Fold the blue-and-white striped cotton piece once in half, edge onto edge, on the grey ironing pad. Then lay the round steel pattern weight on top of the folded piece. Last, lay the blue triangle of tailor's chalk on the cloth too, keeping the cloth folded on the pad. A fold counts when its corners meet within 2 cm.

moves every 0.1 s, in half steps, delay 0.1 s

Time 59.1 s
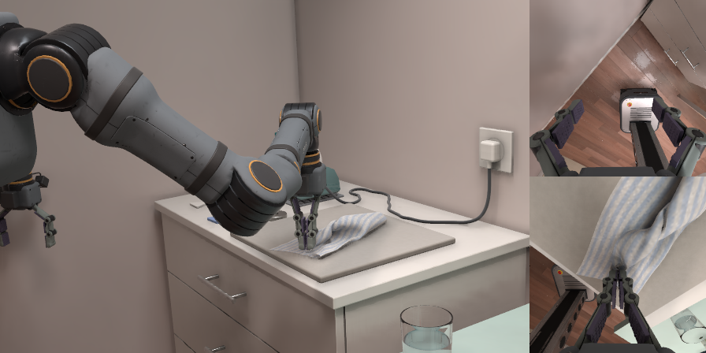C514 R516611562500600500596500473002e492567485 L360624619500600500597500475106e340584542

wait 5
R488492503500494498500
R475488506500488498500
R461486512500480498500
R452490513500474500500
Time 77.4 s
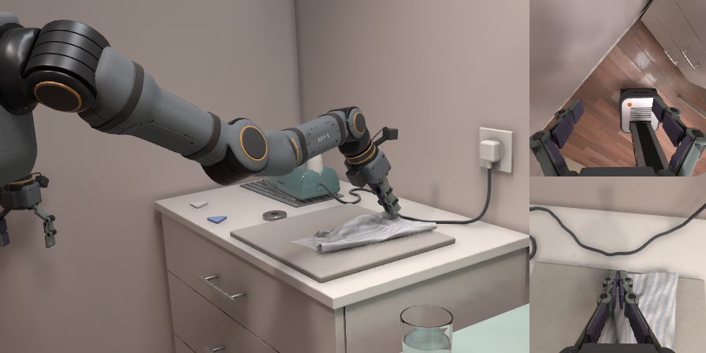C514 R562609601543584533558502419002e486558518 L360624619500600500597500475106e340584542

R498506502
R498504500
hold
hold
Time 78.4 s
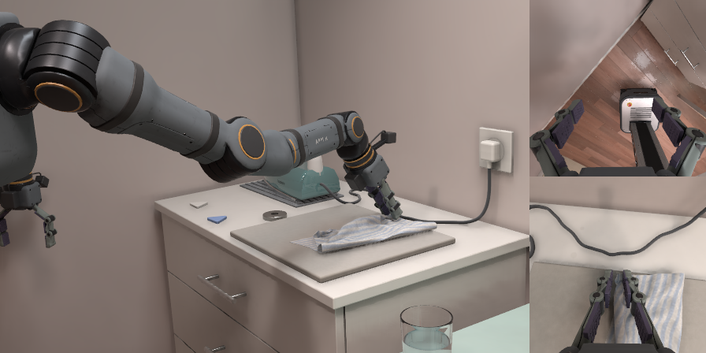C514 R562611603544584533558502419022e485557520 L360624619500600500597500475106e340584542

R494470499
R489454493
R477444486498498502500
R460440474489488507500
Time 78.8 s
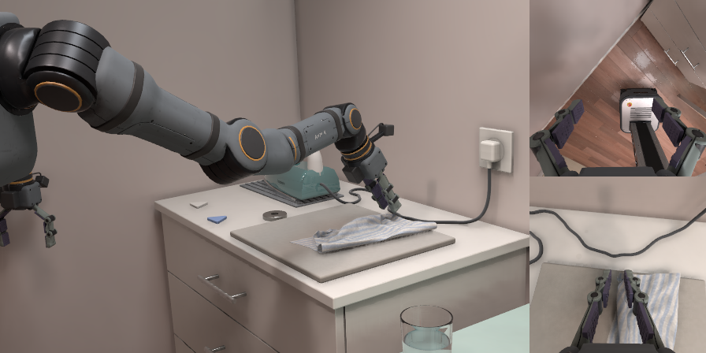C514 R561606603544584533558502419022e486558519 L360624619500600500597500475106e340584542

R444442462477476512500
R424450452466464517500
R411460447460456520500
R405474446458448522500
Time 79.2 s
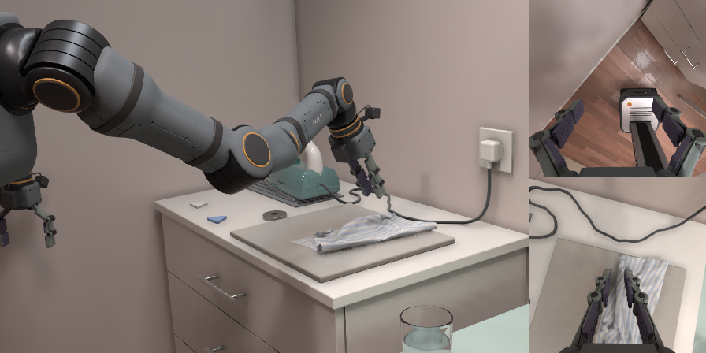C514 R551596596533590527570495429022e488560514 L360624619500600500597500475106e340584542

R407490448459444524500
R416502453463446524500
R430506461470454523500
R452504475480470516500
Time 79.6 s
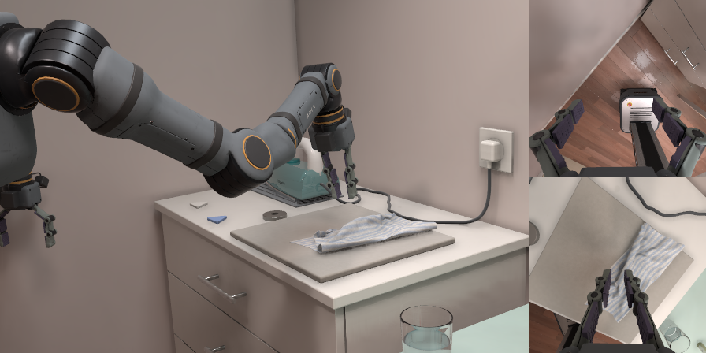C514 R535595588515598512590492457022e488561512 L360624619500600500597500475106e340584542

R475500487489484509500
R490498495
hold
hold
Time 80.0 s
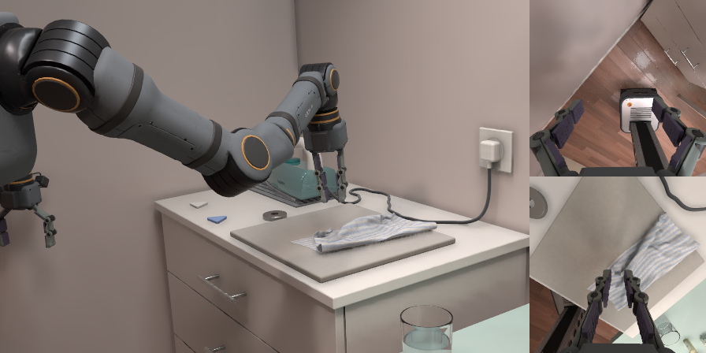C514 R531595586508599507594494467022e487561513 L360624619500600500597500475106e340584542

R487512491496492504500
R473528485493482507500
R464544478489472511500
R464548478489468513500
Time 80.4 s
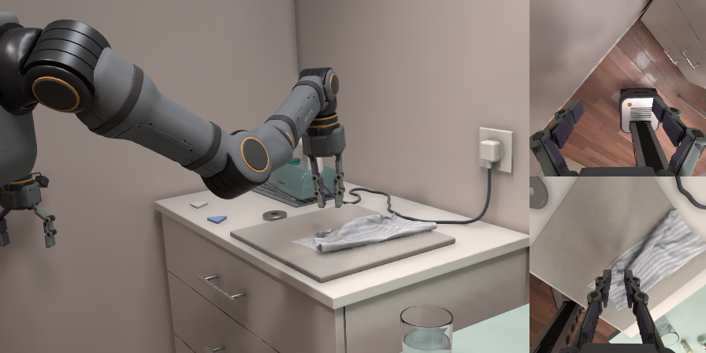C514 R528600584504600504597497476022e486563512 L360624619500600500597500475106e340584542

R474552481491476509500
R485552488
R495546493
R498534496
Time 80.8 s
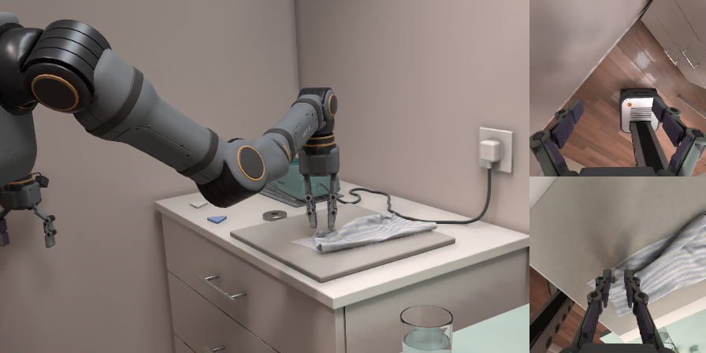C514 R525609581500600500599500486022e485565511 L360624619500600500597500475106e340584542

hold
R498506496
hold
hold
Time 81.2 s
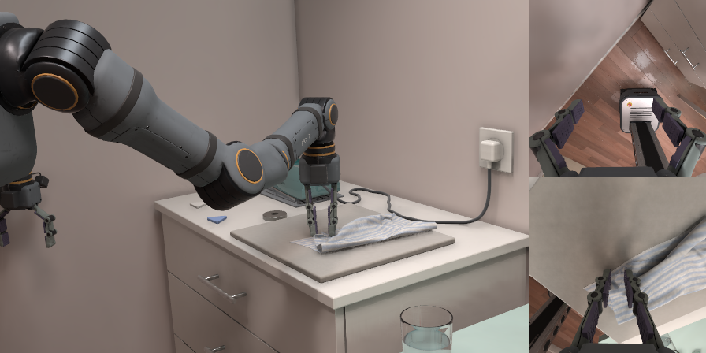C514 R525612581500600500599500486022e484566511 L360624619500600500597500475106e340584542

hold
R498498498500500500478
hold
hold
hold
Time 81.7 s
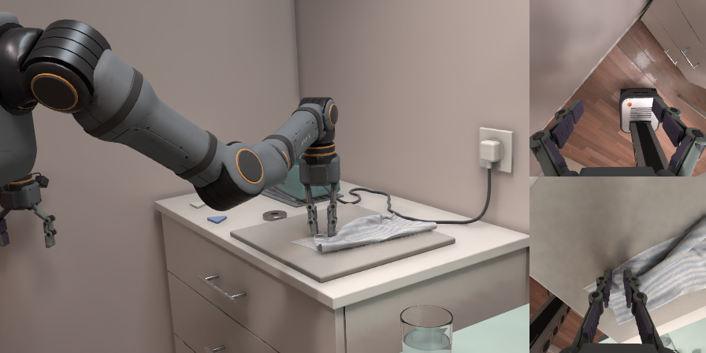C514 R525612581500600500599500486010e484566511 L360624619500600500597500475106e340584542

hold
hold
hold
hold
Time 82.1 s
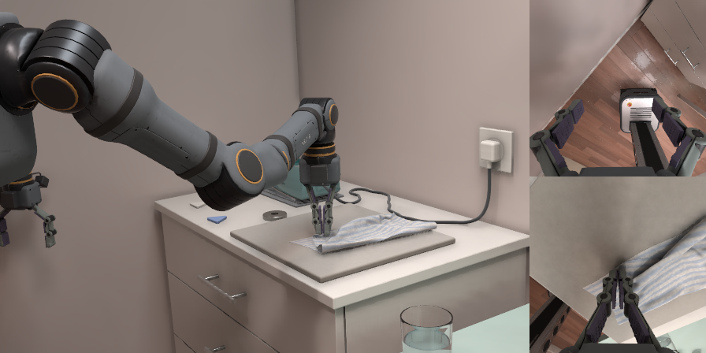C514 R525612581500600500599500486002e484566511 L360624619500600500597500475106e340584542

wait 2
R490490499502494500500
R482484498502486498500
R473480493504478496500
R467480491506470497500
R463484488506464497500
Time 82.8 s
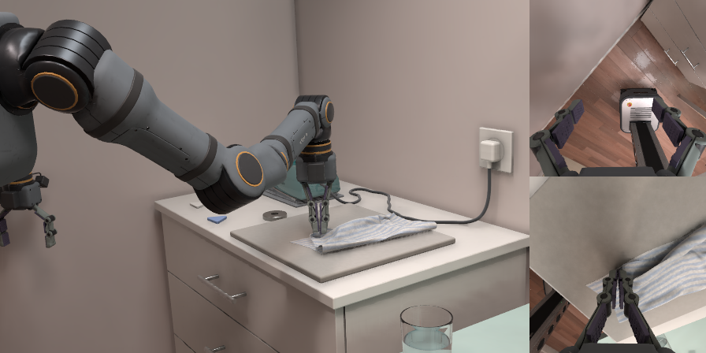C514 R522610581501600502600499496002e484568507 L360624619500600500597500475106e340584542

R463490486504458496500
R465496486505454494500
R465498484505454494500
R463502484504460496500
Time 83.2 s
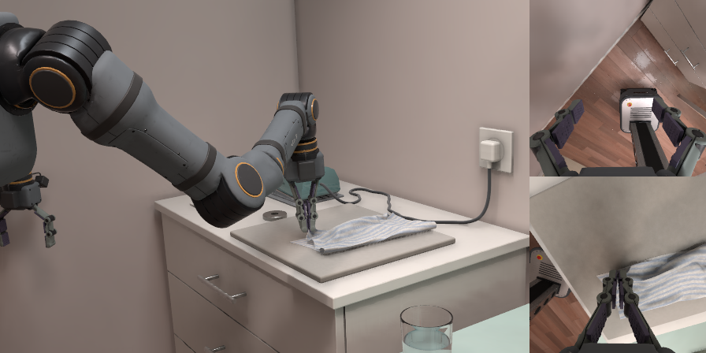C514 R516608579504600506598495522002e484571501 L360624619500600500597500475106e340584542

R464506482500470498500
R468510483500478500500
R475508485498482500500
R485504490
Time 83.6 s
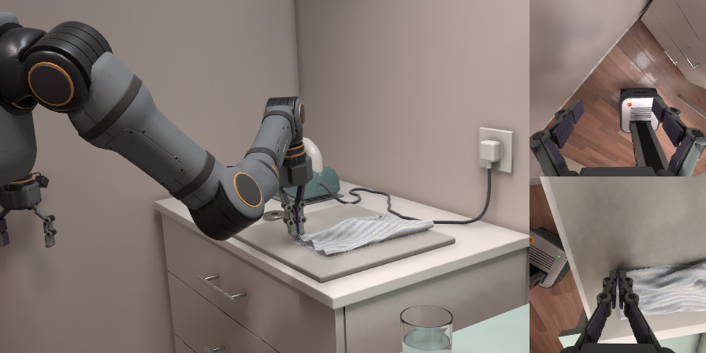C514 R510610576504600508592493539002e483574496 L360624619500600500597500475106e340584542

R492500495
hold
hold
hold
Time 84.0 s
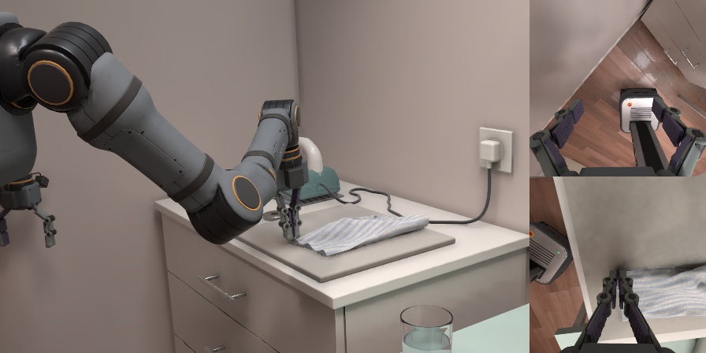C514 R509610575504600507590494542002e483574496 L360624619500600500597500475106e340584542

R502502500502500500500
R506506501
R506506501
hold
hold
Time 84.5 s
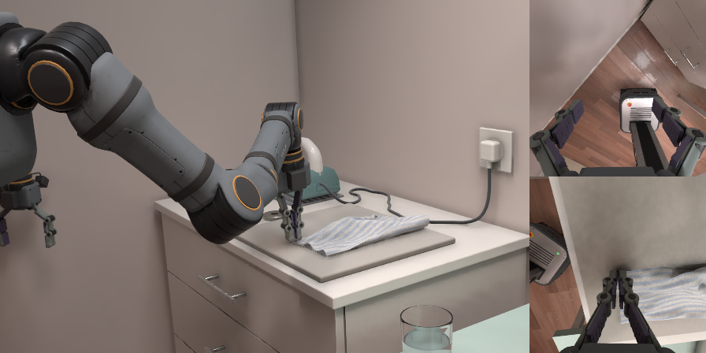C514 R510612576503600508590494542002e483574496 L360624619500600500597500475106e340584542

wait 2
R496496498500500498519
hold
R494498495
R492496495
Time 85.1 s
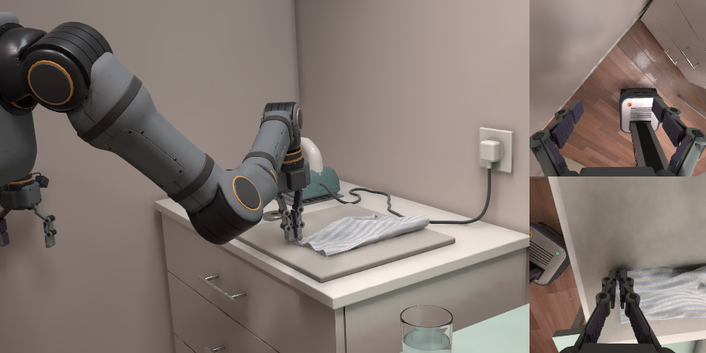C514 R510611576504600508590493542013e483574495 L360624619500600500597500475106e340584542

R494486495
R498472498
R506454503
R515444508502502500500
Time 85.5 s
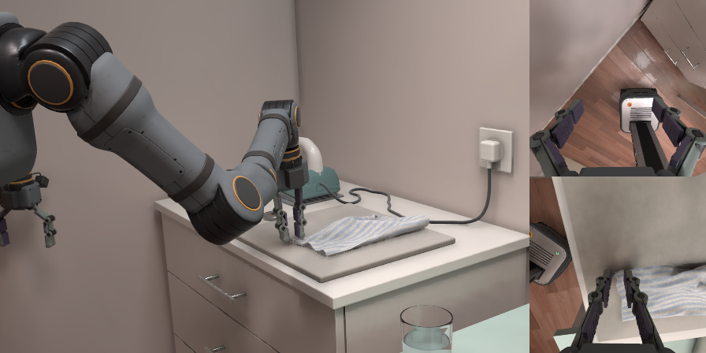C514 R509609575504600508590493542021e484573496 L360624619500600500597500475106e340584542

R530444517504520498500
R546454525508540497500
R563466536513562493500
R576472546517576492500
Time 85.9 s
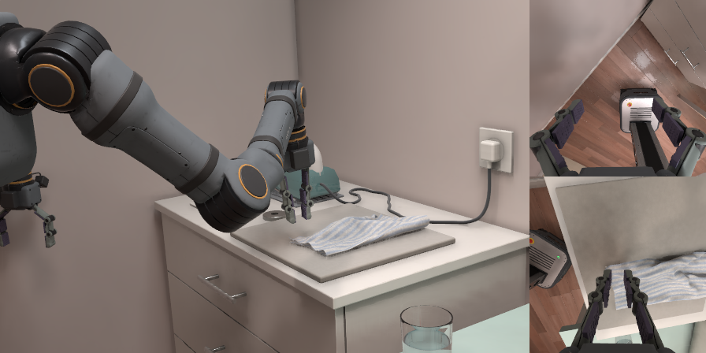C514 R514601578506599510594491532021e486570499 L360624619500600500597500475106e340584542

R587476551517582490500
R591480553519584490500
R593490552527582491500
R595500552535580491500
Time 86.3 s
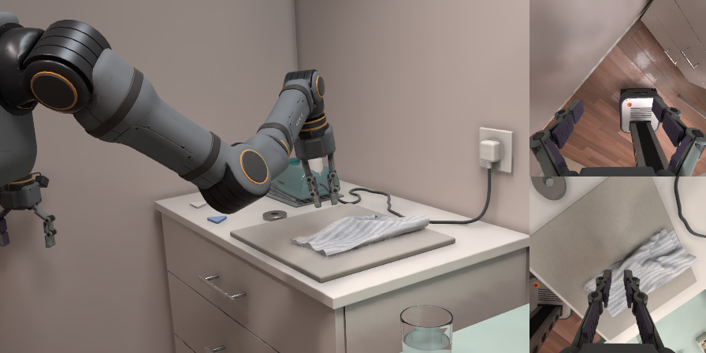C514 R531596588517597515596486477021e486564511 L360624619500600500597500475106e340584542

R597508550539578492500
R598510548541576492500
R586510543537568494500
R571508535533556493500
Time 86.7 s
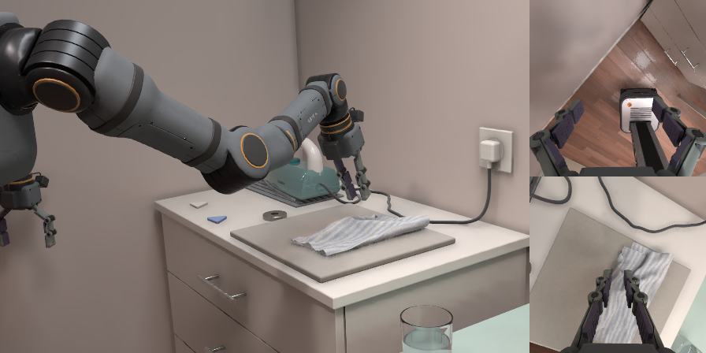C514 R547598597528593523578492437021e487560516 L360624619500600500597500475106e340584542

R542504522521536494500
hold
R502496500
R498496498502500498500
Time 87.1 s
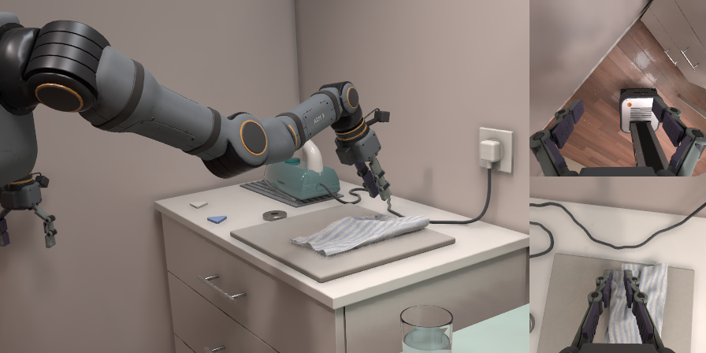C514 R556600602537589527558501419021e486556521 L360624619500600500597500475106e340584542

hold
hold
R498516500500502498500
R496532502500506498500
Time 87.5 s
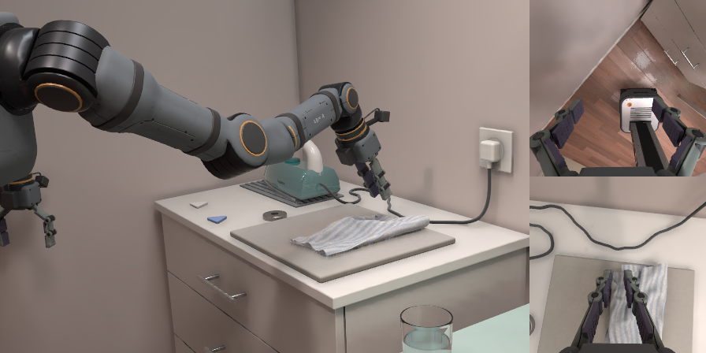C514 R557600602538588528558501419021e486556520 L360624619500600500597500475106e340584542

R494546501502506496500
R494546501502506496500
R496540500
R498528500
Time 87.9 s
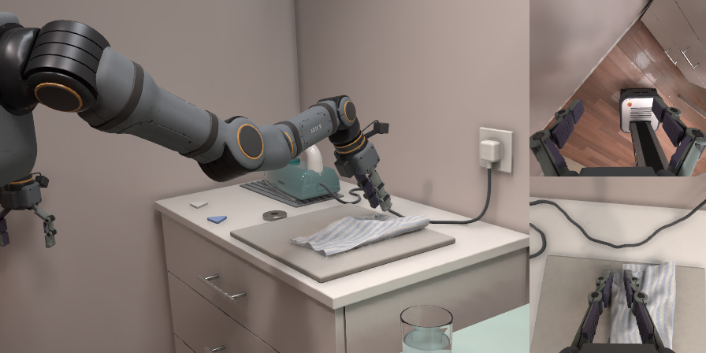C514 R556607602540588528556501417021e485557521 L360624619500600500597500475106e340584542

R496514498
hold
R496498498
hold
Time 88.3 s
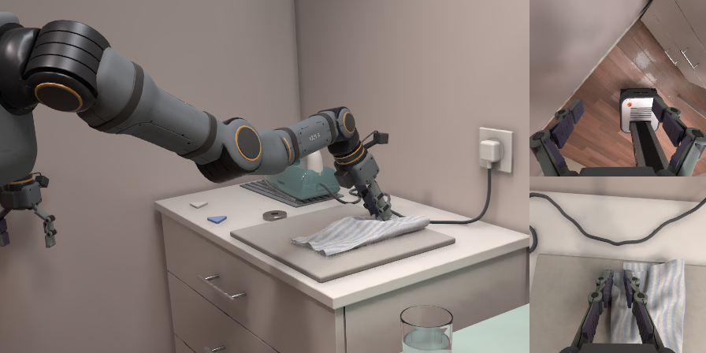C514 R556611602540587527555501417021e484558522 L360624619500600500597500475106e340584542

hold
R496498498500500500479
hold
hold
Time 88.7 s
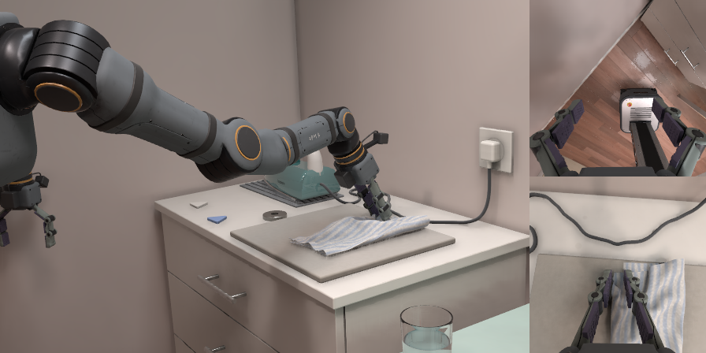C514 R556611603540587527555501417021e484558522 L360624619500600500597500475106e340584542

hold
R498496498
hold
hold
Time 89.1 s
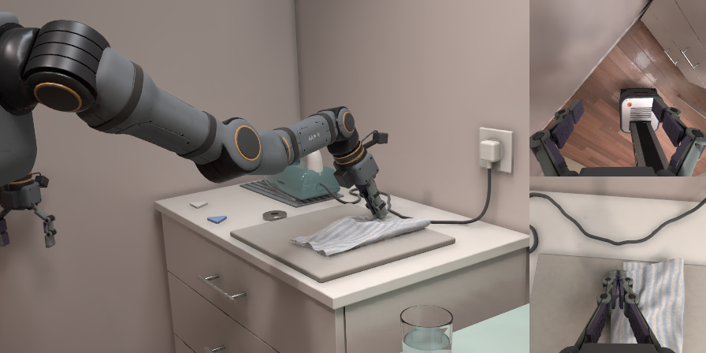C514 R556611603540587527555501417002e484558522 L360624619500600500597500475106e340584542

hold
R500494496
R504488496
R514486497
R522488496
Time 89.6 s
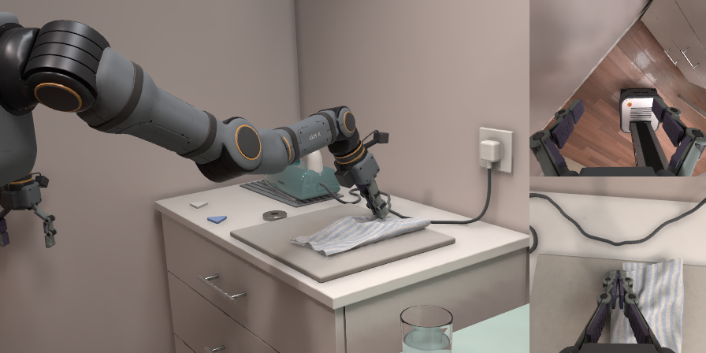C514 R557610602540587527555501417002e484556522 L360624619500600500597500475106e340584542

R522494496
R519500496
R508502497
R500502496
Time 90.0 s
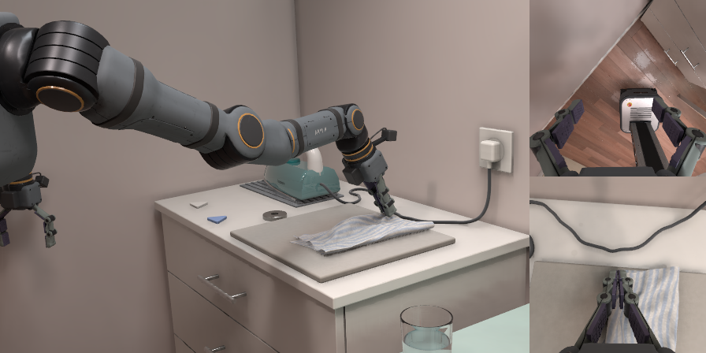C514 R561610602540587527555501417002e485552524 L360624619500600500597500475106e340584542

R496500496
hold
hold
hold
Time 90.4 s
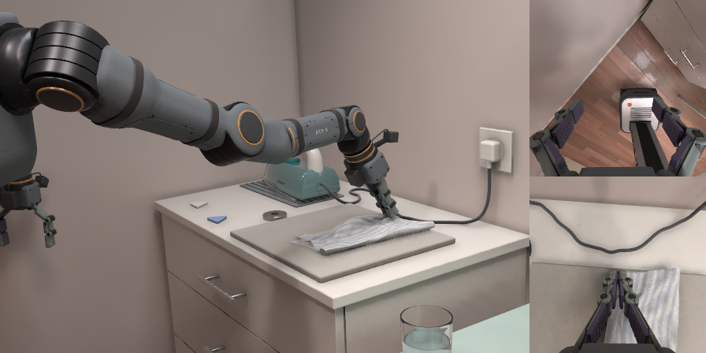C514 R562611602540587527555501417002e486552525 L360624619500600500597500475106e340584542

hold
R496498498500500500518
hold
hold
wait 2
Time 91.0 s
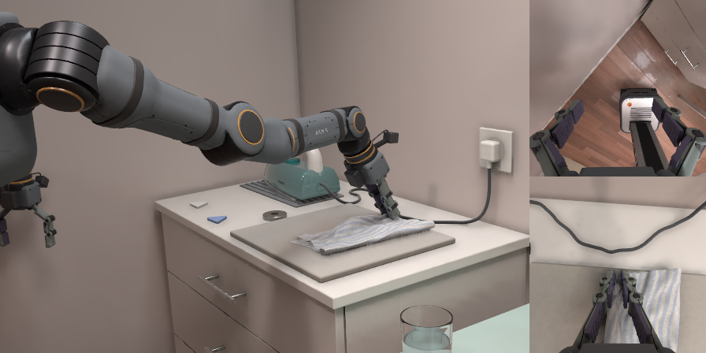C514 R562611602540587527555501417020e485552525 L360624619500600500597500475106e340584542

hold
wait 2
R496490496
R496478496
R493462493
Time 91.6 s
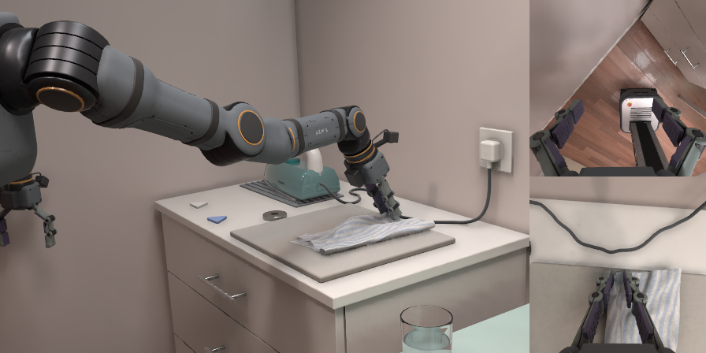C514 R562610602540587527555501417020e485552525 L360624619500600500597500475106e340584542

R483446490
R468442483496490502500
R450450477486474503500
R435464471476454504500
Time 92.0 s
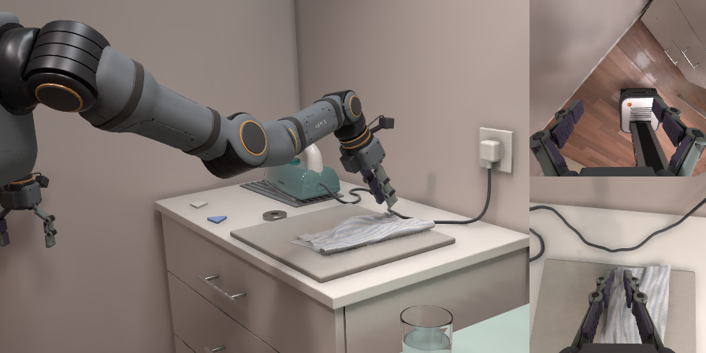C514 R558602601539588527558500418020e486556521 L360624619500600500597500475106e340584542

R419474468467438505500
R407480463463426506500
R402482460461422506500
R398488458463420506500
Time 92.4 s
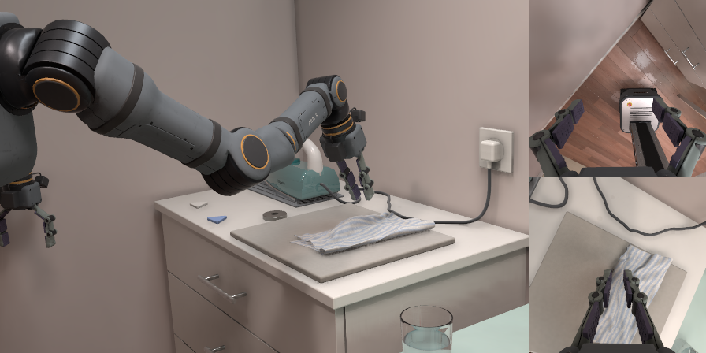C514 R542597594526594521587486453020e487562513 L360624619500600500597500475106e340584542

R394496459467418509500
R391506461471416511500
R391514463475416512500
R397518465479420512500
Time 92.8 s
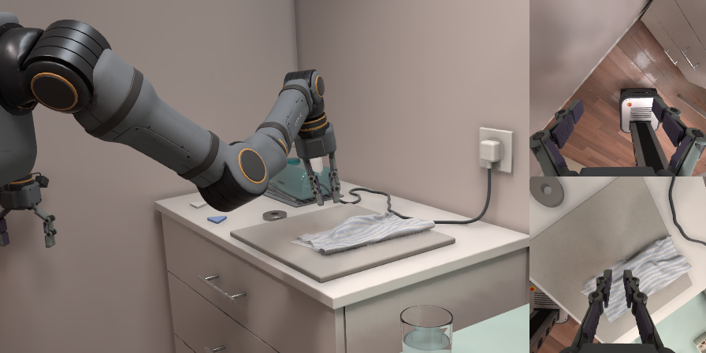C514 R526597588515598515599485497020e486566509 L360624619500600500597500475106e340584542

R409516469483430512500
R432512477487448511500
R461506486491470507500
hold
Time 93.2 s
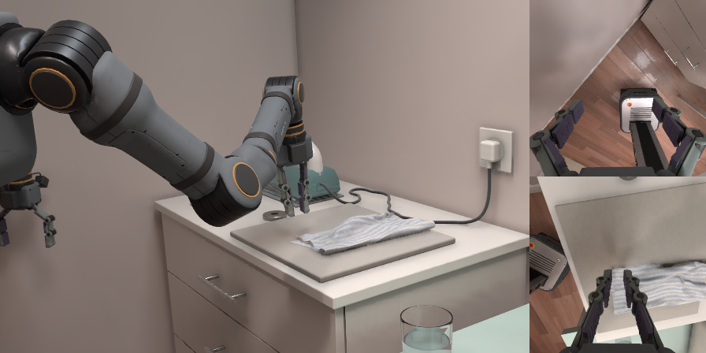C514 R511600583505599509593492537020e483570505 L360624619500600500597500475106e340584542

hold
hold
R495502493500538504500
R493506489499578506500
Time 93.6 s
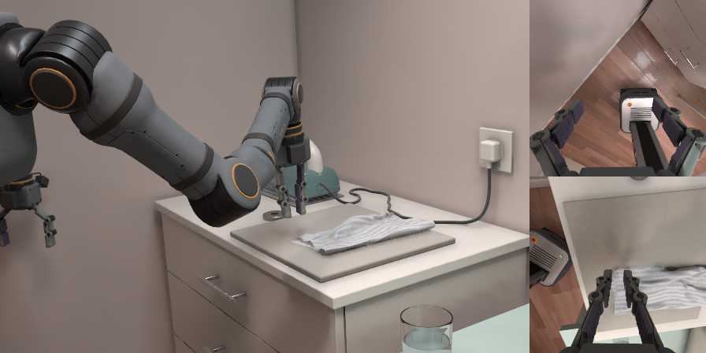C514 R511600583503600508592494539020e482571506 L360624619500600500597500475106e340584542

R491510487499606510500
R491512487499610510500
R491512487499610510500
R491512487499612510500
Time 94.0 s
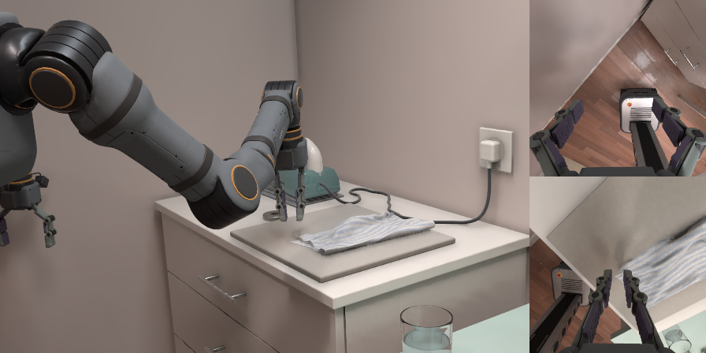C514 R509603581502600505598499478020e482571505 L360624619500600500597500475106e340584542

R491510487501612510500
R493512489501608510500
R493522489499584508500
R493534491499558506500
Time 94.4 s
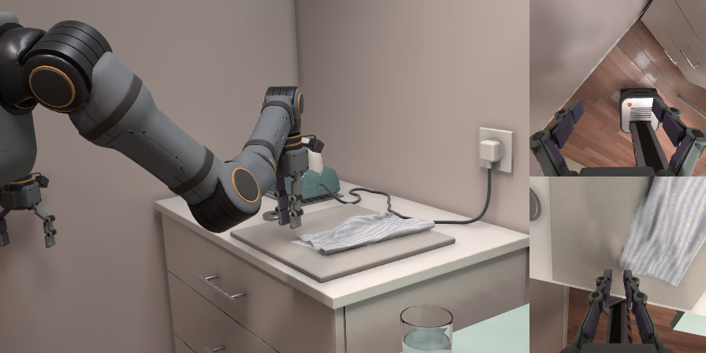C514 R508606579499600505557505418020e483572502 L360624619500600500597500475106e340584542

R495536493500532504500
R496530496500516502500
R498518496500506500500
hold
